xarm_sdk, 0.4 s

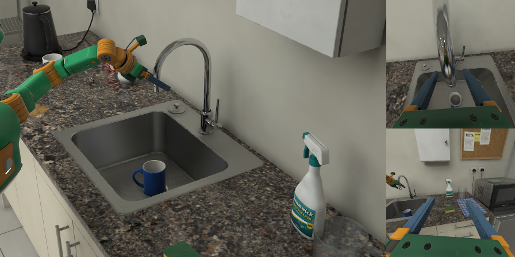R 246 -253 1245, 81 58 -7, 57 -81 -13, 80. L 374 545 1129, 52 57 -64, 72 -70 -3, 63. Camera 811 -968 1859, -19 85 -49, 98 22 1
right.set_servo_cartesian([246.4, -252.5, 1245.1, -119.2, -81.5, -25.2])
right.set_gripper_position(850)
left.set_servo_cartesian([374.5, 544.7, 1129.1, -177.7, -50.4, 44.1])
left.set_gripper_position(673)

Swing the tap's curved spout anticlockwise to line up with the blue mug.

right.set_servo_cartesian([246.3, -252.5, 1245.1, -118.8, -81.6, -25.6])
left.set_servo_cartesian([357.7, 528.3, 1123.6, -177.7, -50.4, 44.1])
left.set_gripper_position(769)
